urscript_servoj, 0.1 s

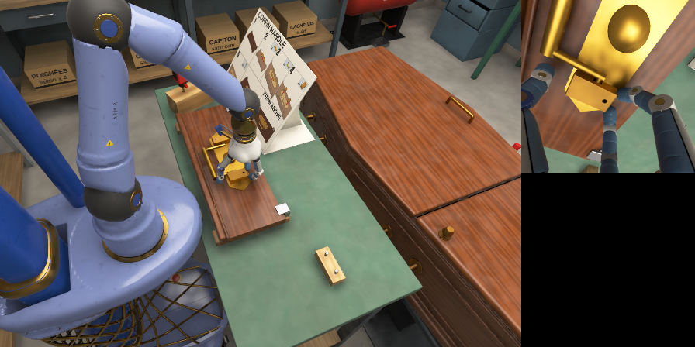R joints -54 17 -45 130 19 39 -4, 383 79 62, 0 0 -100, 100 -1 0, 63, tips 0 -78 146, 16 12 147, -16 12 147. Torso joints 530. Base. Camera 187 -467 809, 25 56 -79, 92 -38 2
servoj([-0.9464, 0.3020, -0.7821, 2.2745, 0.3361, 0.6811, -0.0731])
rq_move(143)
set_thumb([0.000, -0.078, 0.146])
set_index([0.016, 0.012, 0.147])
set_middle([-0.016, 0.012, 0.147])
set_torso([0.530])
set_base([0.000, 0.000, 0.0000])

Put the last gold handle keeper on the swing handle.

servoj([-0.9473, 0.3010, -0.7826, 2.2754, 0.3352, 0.6811, -0.0721])
rq_move(151)
set_thumb([0.000, -0.079, 0.146])
set_index([0.014, 0.007, 0.146])
set_middle([-0.014, 0.006, 0.146])
